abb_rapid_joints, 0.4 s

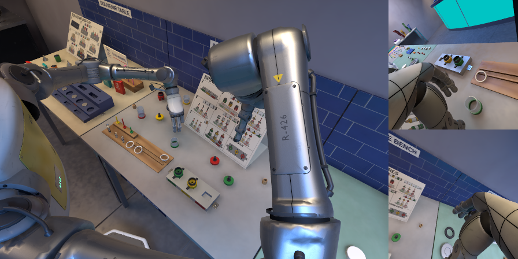R joints 76 63 -36 105 -109 99 -129, 600 -205 500, 0 0 -100, 100 0 0, 104, tips 9 -10 133, 25 112 135, 7 113 135, -11 113 131. L joints 39 54 -41 97 98 -75 -63, 580 255 119, 0 -1 -100, 17 98 -1, 55, tips 13 -15 134, 26 -86 135, 7 -86 135, -11 -43 71. Torso joints 871. Base. Camera 274 -473 892, 35 60 -72, 87 -49 1
T_ROB_R: MoveAbsJ [76.5,63.4,-35.9,105.3,-109.4,99.0,-129.3], vmax, fine, tool0;
T_ROB_R: g_MoveTo 103.7;
T_ROB_R: Set_thumb [8.8,-9.9,133.1];
T_ROB_R: Set_index [24.9,112.3,134.9];
T_ROB_R: Set_middle [6.5,112.7,135.3];
T_ROB_R: Set_ring [-11.4,113.1,131.3];
T_ROB_L: MoveAbsJ [38.8,53.8,-40.7,97.3,98.1,-75.3,-63.3], vmax, fine, tool0;
T_ROB_L: g_MoveTo 55.1;
T_ROB_L: Set_thumb [12.8,-15.1,133.5];
T_ROB_L: Set_index [25.8,-86.3,135.4];
T_ROB_L: Set_middle [7.1,-86.3,135.1];
T_ROB_L: Set_ring [-10.6,-43.5,71.1];
Set_torso [870.9];
Set_base [0.0,0.0,0.0];

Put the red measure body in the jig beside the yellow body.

T_ROB_R: MoveAbsJ [76.6,63.4,-35.9,105.2,-109.4,99.1,-129.3], vmax, fine, tool0;
T_ROB_L: MoveAbsJ [33.8,60.5,-35.0,93.7,98.9,-69.6,-58.3], vmax, fine, tool0;
T_ROB_L: g_MoveTo 55.5;
T_ROB_L: Set_thumb [13.1,-14.4,133.6];
T_ROB_L: Set_index [25.7,-86.5,135.4];
T_ROB_L: Set_middle [7.0,-86.8,135.0];
T_ROB_L: Set_ring [-10.6,-43.6,70.8];
